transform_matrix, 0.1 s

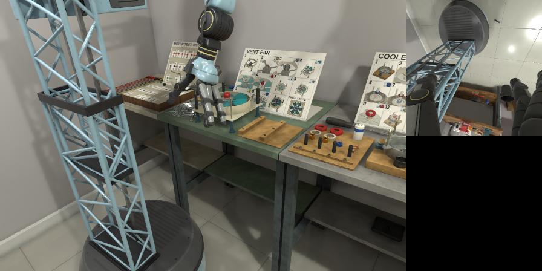R 95 -333 991, -31 25 -92, -13 -97 -21, 152, tips 0 -93 176, 30 125 157, 0 90 178, -30 124 157. Camera -541 -924 1322, 68 58 -45, 61 -79 -8
matrix: 0.941 -0.134 -0.311 0.095 -0.056 -0.967 0.247 -0.333 -0.334 -0.215 -0.918 0.991; gripper: 0.152; thumb: 0.000 -0.093 0.176; index: 0.030 0.125 0.157; middle: 0.000 0.090 0.178; ring: -0.030 0.124 0.157

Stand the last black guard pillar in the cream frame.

matrix: 0.956 0.023 -0.292 0.085 0.095 -0.968 0.232 -0.341 -0.277 -0.250 -0.928 0.985; ring: -0.030 0.125 0.157
